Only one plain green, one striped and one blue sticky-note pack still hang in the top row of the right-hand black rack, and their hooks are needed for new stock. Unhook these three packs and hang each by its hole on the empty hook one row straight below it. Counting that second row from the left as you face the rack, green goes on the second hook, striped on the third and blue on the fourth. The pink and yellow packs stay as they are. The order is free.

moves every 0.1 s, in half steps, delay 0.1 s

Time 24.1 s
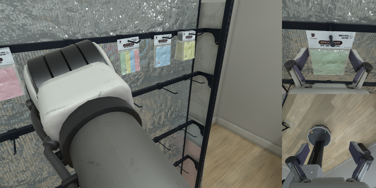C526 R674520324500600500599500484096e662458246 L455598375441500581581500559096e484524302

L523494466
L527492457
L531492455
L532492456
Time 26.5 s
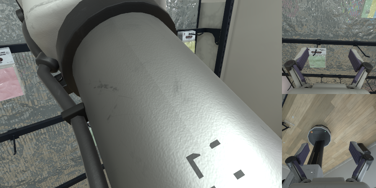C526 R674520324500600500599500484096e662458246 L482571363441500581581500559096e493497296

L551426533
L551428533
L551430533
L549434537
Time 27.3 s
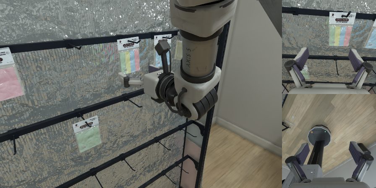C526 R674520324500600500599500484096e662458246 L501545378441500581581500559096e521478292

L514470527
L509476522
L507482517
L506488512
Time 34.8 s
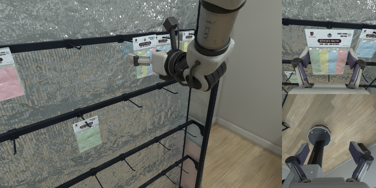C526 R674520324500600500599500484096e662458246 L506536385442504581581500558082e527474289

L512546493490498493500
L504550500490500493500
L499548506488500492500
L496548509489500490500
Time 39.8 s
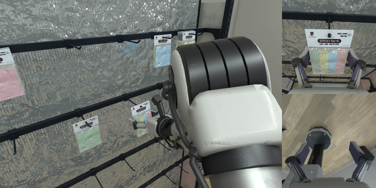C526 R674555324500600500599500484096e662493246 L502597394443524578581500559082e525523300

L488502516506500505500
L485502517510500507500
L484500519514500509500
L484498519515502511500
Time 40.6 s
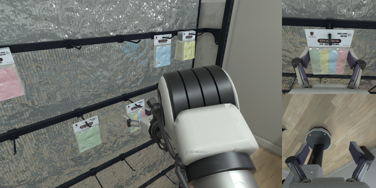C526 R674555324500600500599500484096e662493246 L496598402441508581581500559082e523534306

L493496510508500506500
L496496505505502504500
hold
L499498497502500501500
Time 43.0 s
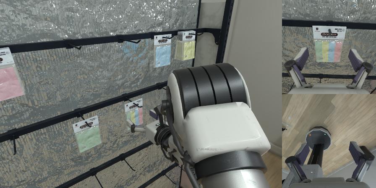C526 R674555324500600500599500484096e662493246 L502597394442500581581500558096e527532305

L518494471
L511496481
hold
hold
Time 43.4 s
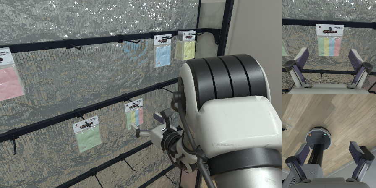C526 R674555324500600500599500484096e662493246 L506597388442500581581500558096e530528304

L501498498
hold
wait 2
L508488497
L515476496
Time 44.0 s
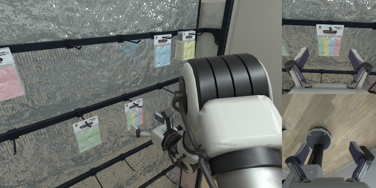C526 R674555324500600500599500484096e662493246 L506597388441500581581500559096e530528304

L521462497
L524452496
L528444498
L530438501
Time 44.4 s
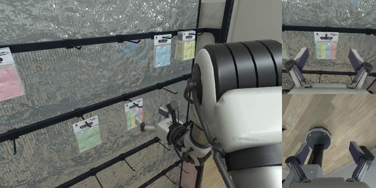C526 R674555324500600500599500484096e662493246 L510589387441500581581500559096e533524301

L532432507
L537424511
L540422513
L541420515
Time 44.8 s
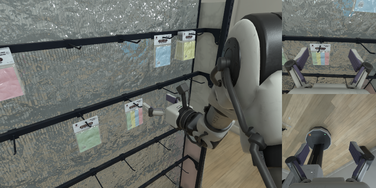C526 R674555324500600500599500484096e662493246 L517575389441500581581500559096e540516295

L544416519
L543416521
L542420524
L539424530
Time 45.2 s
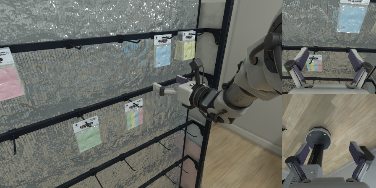C526 R674555324500600500599500484096e662493246 L526559393441500581581500559096e547510288

L534428532
L528434533
L522444533
L518452533
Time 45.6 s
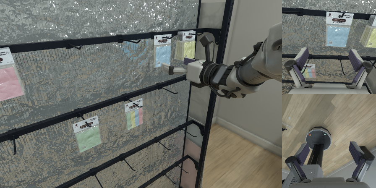C526 R675555324500600500599500484096e662493246 L533545401441500581581500559096e551509286

L514462531
L511474528
L508484521
L503490512
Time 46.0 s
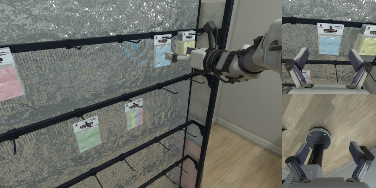C526 R674555324500600500599500484096e662493246 L536538407441500581581500559096e552512289

L500496504
hold
hold
L495498502
L488500507
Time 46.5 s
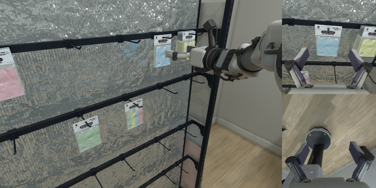C526 R674555324500600500599500484096e662493246 L536538409441500581581500559096e552514290

L480504515
L474506521
L470504530
L468502534
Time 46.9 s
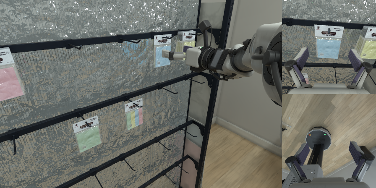C526 R675555324500600500599500484096e662493246 L533539412441500581581500559096e550516293

L468504535
L468502535
L471502533
L475504528
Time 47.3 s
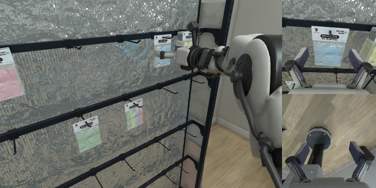C526 R674555324500600500599500484096e662493246 L527539420441501581581500559096e545523299

L482504518
L489500510
L494498504
hold
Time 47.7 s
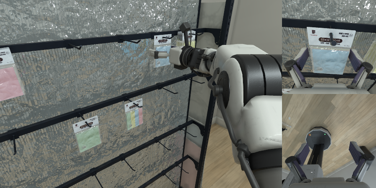C526 R674555324500600500599500484096e662493246 L523540425441500581581500559096e543528303

hold
L500498496
hold
L500498496500500500496
hold
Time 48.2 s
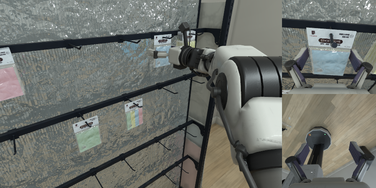C526 R674555324500600500599500484096e662493246 L522540425441500581581500559096e543529303

L500498496500500500489
hold
hold
hold
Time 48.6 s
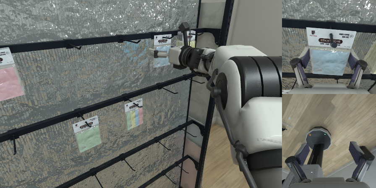C526 R674555324500600500599500484096e662493246 L522540425441500581581500559085e543529303

L500498496500500500494
hold
hold
hold
L500498496502500501490
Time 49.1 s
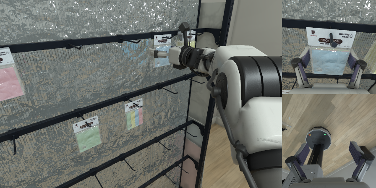C526 R674555324500600500599500484096e662493246 L522540425441500581581500559083e543529303

L500498496502500501490
L500498496500500500490
hold
hold
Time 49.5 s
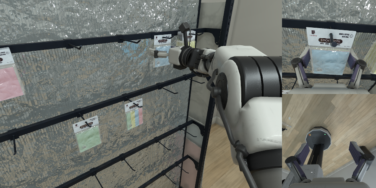C526 R674555324500600500599500484096e662493246 L522540425441500581581500559082e543529303

hold
L503498495
L506496492
L513494482
L517494473
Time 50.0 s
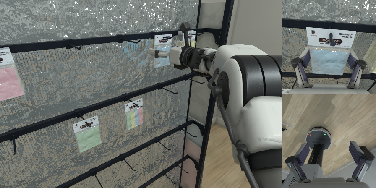C526 R674555324500600500599500484096e662493246 L523540425441500581581500559082e543528303

L521494470
L520496472
L516496476
L509496480
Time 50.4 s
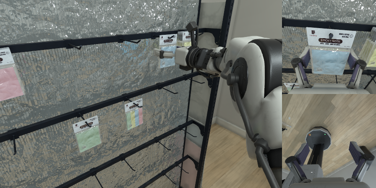C526 R674555324500600500599500484096e662493246 L527540420442500581581500558082e545523299

L507494481
L509494482
L511490481
L511488481
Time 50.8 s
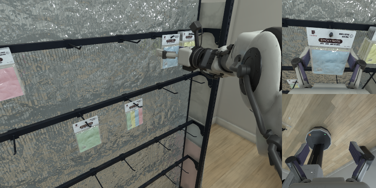C526 R674555324500600500599500484096e662493246 L529539417441500581581500559082e547520296

L510488483
L509488486
L510488485
L511488481
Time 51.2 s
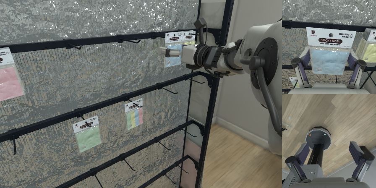C526 R674555324500600500599500484096e662493246 L531537414441500581581500559082e548517294

L517492475
L521496470499500497500
L525510472497500496500
L523524475495500496500
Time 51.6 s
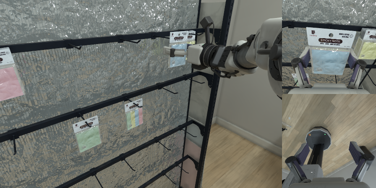C526 R674555324500600500599500484096e662493246 L535536409442501581581500558082e551513290

L522538482495498497500
L521546484495498497500
L519554487495500497500
L518558491494500495500
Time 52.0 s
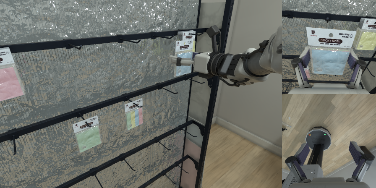C526 R674555324500600500599500484096e662493246 L539544406441505581581500559082e555513289

L515560496494500495500
L516562499494500495500
L515566501494500495500
L514564502494500495500
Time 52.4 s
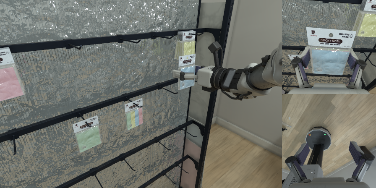C526 R674555324500600500599500484096e662493246 L543557405441510580581500559082e558517291

L512566503494500495500
L509566504495500496500
L506564505495502496500
L505560509493502497500
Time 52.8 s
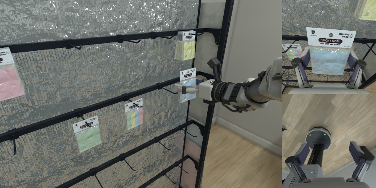C526 R675555324500600500599500484096e662493246 L546571407442515580581500559082e561523295

L501556512493500497500
L497552512495500496500
L495550511495500496500
L495544511
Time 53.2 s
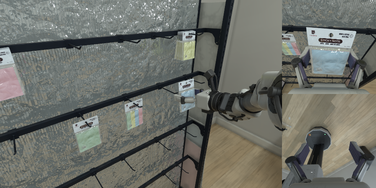C526 R675555324500600500599500484096e662493246 L546582409442520579581500559082e561530299

L495538511497500496500
L495532511497500496500
L496524509
L495518506498502499500
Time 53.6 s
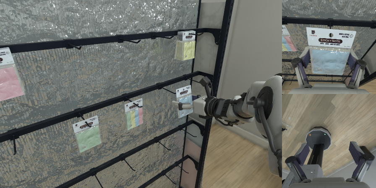C526 R674555324500600500599500484096e662493246 L545590412442523578581500559082e560536303

L496512505498502499500
L496508503
L497504501
hold
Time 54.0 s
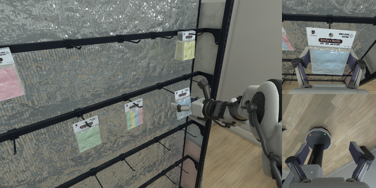C526 R674555324500600500599500484096e662493246 L544593414443524579581500558082e559538305

hold
hold
L496500500
L489502504
L487504509
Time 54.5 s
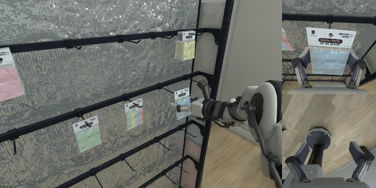C526 R675555324500600500599500484096e662493246 L544594414443524579581500558082e558539305

L488506512
L489508510
L489506508
L490506506
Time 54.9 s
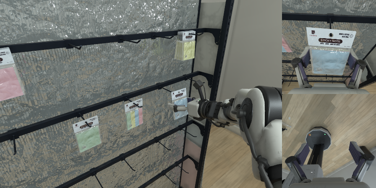C526 R674555324500600500599500484096e662493246 L541595417443524579581500559082e557542307

L489506508
L489508510
L488508512
L489508513
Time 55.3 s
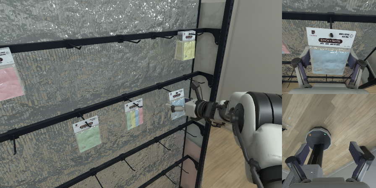C526 R674555324500600500599500484096e662492246 L539597420443524579581500559082e555545308

L488506512504500502500
L487502514507500503500
L483500516510500507500
L483498521513500511500
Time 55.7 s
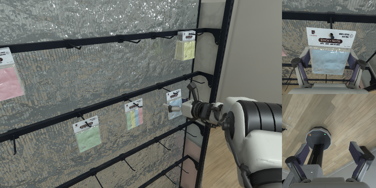C526 R674555324500600500599500484096e662492246 L537598423443521579581500559082e553550310

L483498521515500511500
L484498519515502510500
L482498518515502510500
L484496515513500511500
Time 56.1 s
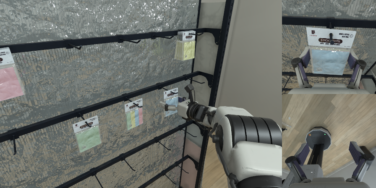C526 R674555324500600500599500484096e662492246 L534598428442510581581500559082e551559313

L486496511512500508500
L490496506508500506500
L492498503506500505500
hold
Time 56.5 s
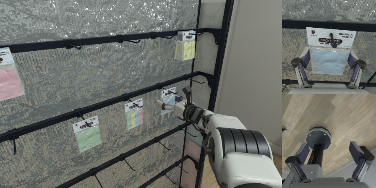C526 R674555324500600500599500484096e662492246 L531598431441501581581500559082e550567314

hold
L500496496
hold
hold
L501496494500500500514
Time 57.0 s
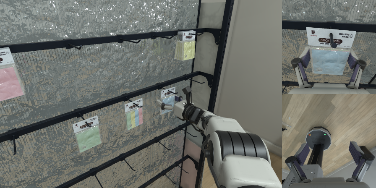C526 R674555324500600500599500484096e662492246 L531598432441500581581500559082e549569315

L501496494500500500504
L498496495500500500513
L498498495
L502500492
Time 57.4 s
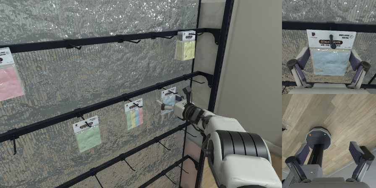C526 R674555324500600500599500484096e662492246 L531598432441500581581500559095e549569315

L506498487
L511498481
L516496472
L522496464
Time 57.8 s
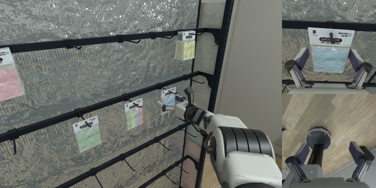C526 R674555324500600500599500484096e662492246 L533598430441500581581500559096e550566314

L528496456
L531494448
L532492442
L528490436
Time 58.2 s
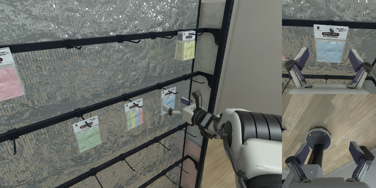C526 R674555324500600500599500484096e662493246 L538598421442500581581500558096e554556312

L529490430
L526488422
L522486413
L514484407
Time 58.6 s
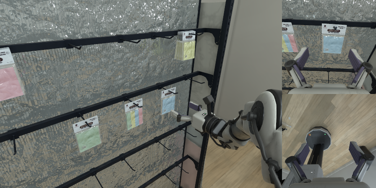C526 R674555324500600500599500484096e662493246 L544596406442500581581500558096e561543306

L505482407
L498484411
L493486417
L492490429
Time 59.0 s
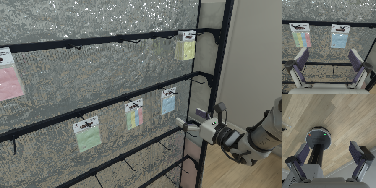C526 R675555324500600500599500484096e662493246 L545593388442500582582500558096e567531297

L492490443
L492492456
L493496472
L494498484
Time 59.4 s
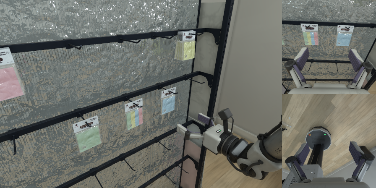C526 R675555324500600500599500484096e662493246 L544591377442500581581500558096e571525291

hold
hold
hold
hold
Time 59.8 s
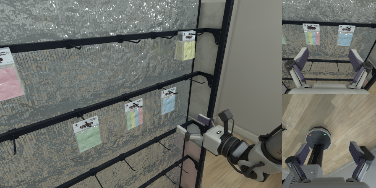C526 R675555324500600500599500484096e662493246 L543591376441500581581500559096e572524290

hold
hold
hold
hold
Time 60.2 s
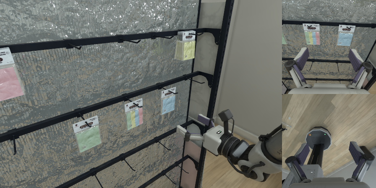C526 R675555324500600500599500484096e662493246 L543591376441500581581500559096e572524290

hold
hold
hold
hold
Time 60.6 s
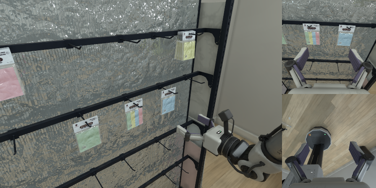C526 R675555324500600500599500484096e662493246 L543591376441500581581500559096e572524290

done
